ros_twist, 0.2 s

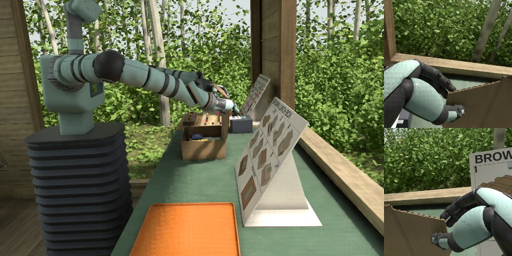R 635 -192 206, 24 79 -57, 96 -29 0, 22, tips 13 22 105, 18 57 105, 3 57 106. L 648 179 206, 18 -80 -57, -98 -22 1, 21, tips 13 -23 104, 17 -56 105, 4 -57 105. Base. Camera 505 -1352 434, -1 97 -24, 100 0 -6

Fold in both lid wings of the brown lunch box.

right_twist: {linear: {x: 0.007, y: 0.030, z: -0.021}, angular: {x: 0.00, y: 0.00, z: 0.00}}
right_gripper: {position: 0.022}
right_thumb: {thumb_x: 0.000, thumb_y: 0.000, thumb_z: 0.000}
right_index: {index_x: 0.000, index_y: 0.000, index_z: 0.000}
right_middle: {middle_x: 0.000, middle_y: 0.000, middle_z: 0.000}
left_twist: {linear: {x: 0.004, y: -0.034, z: -0.020}, angular: {x: 0.00, y: 0.00, z: 0.00}}
left_gripper: {position: 0.021}
left_thumb: {thumb_x: 0.000, thumb_y: 0.000, thumb_z: 0.000}
left_index: {index_x: 0.000, index_y: 0.000, index_z: 0.000}
left_middle: {middle_x: 0.000, middle_y: 0.000, middle_z: 0.000}
cmd_vel: {linear: {x: 0.000, y: 0.000}, angular: {z: 0.00}}
